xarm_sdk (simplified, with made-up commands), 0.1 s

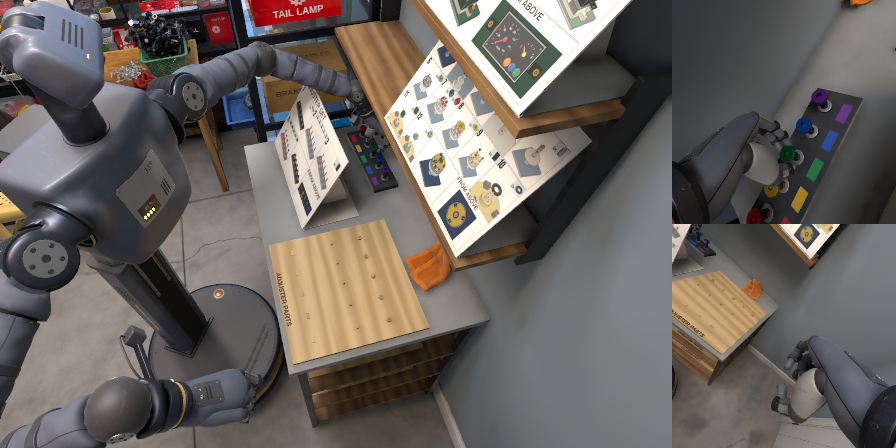R 442 -300 352, 0 0 -100, 76 65 0, 11, tips 17 28 107, 17 66 108, 6 43 74, -10 40 66, -21 39 60. L 451 650 67, -14 -1 -99, -98 -11 14, 19, tips 15 -30 124, 24 -65 125, 6 -64 125, -10 -41 58, -22 -41 52. Base. Camera 661 -401 1082, -19 55 -81, 95 31 -1
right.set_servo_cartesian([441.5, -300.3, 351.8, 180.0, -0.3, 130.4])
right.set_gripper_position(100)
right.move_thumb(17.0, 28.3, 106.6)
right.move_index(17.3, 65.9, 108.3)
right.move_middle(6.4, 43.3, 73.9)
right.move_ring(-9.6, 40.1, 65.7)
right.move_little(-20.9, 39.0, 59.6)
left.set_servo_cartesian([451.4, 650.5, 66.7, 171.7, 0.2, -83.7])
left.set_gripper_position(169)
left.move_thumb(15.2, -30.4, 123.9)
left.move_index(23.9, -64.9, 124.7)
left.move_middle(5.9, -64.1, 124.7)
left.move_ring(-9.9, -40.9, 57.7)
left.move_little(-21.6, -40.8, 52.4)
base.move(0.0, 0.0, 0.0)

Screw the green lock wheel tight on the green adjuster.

right.set_servo_cartesian([441.6, -300.4, 351.6, 180.0, -0.3, 130.4])
right.set_gripper_position(103)
right.move_thumb(17.0, 28.4, 106.6)
right.move_index(17.1, 65.8, 108.2)
right.move_middle(6.4, 43.4, 73.1)
right.move_ring(-9.6, 40.0, 65.7)
right.move_little(-21.3, 39.1, 58.9)
left.set_servo_cartesian([451.6, 650.0, 66.6, 171.7, 0.2, -102.7])
left.set_gripper_position(35)
left.move_thumb(15.4, -41.0, 120.9)
left.move_index(23.4, -60.3, 123.1)
left.move_middle(5.9, -58.2, 122.6)
left.move_ring(-10.0, -41.1, 57.2)
left.move_little(-21.5, -41.3, 51.0)
base.move(0.0, 0.3, 0.0)
